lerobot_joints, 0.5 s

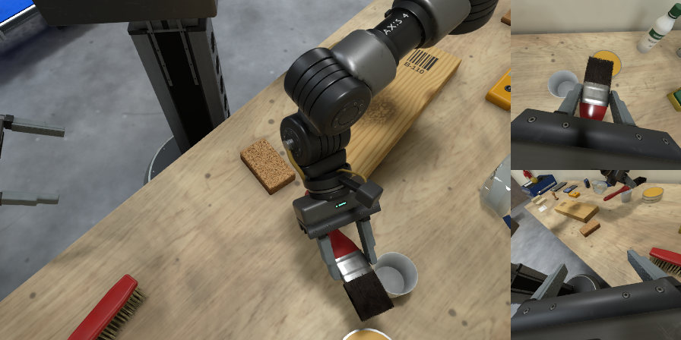R joints 69 38 -57 108 -64 22 -111, 476 -63 199, -16 84 -52, 99 14 -9, 110. L joints 94 51 -101 110 -73 -44 -12, 618 399 119, 65 26 -71, 38 -92 0, 50. Torso joints 779. Camera 800 298 716, -50 -7 -86, -1 100 -7
{"right_j1.pos": 69.4, "right_j2.pos": 38.1, "right_j3.pos": -57.0, "right_j4.pos": 108.2, "right_j5.pos": -63.6, "right_j6.pos": 22.4, "right_j7.pos": -111.3, "right_grip.pos": 100, "left_j1.pos": 94.2, "left_j2.pos": 50.9, "left_j3.pos": -101.2, "left_j4.pos": 110.2, "left_j5.pos": -73.0, "left_j6.pos": -44.1, "left_j7.pos": -12.2, "left_grip.pos": 46, "t1.pos": 779.5}

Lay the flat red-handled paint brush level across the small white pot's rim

{"right_j1.pos": 69.3, "right_j2.pos": 38.2, "right_j3.pos": -57.0, "right_j4.pos": 108.2, "right_j5.pos": -63.5, "right_j6.pos": 22.5, "right_j7.pos": -111.4, "right_grip.pos": 100, "left_j1.pos": 96.0, "left_j2.pos": 50.1, "left_j3.pos": -105.3, "left_j4.pos": 105.7, "left_j5.pos": -72.2, "left_j6.pos": -43.6, "left_j7.pos": -9.2, "left_grip.pos": 37, "t1.pos": 780.1}
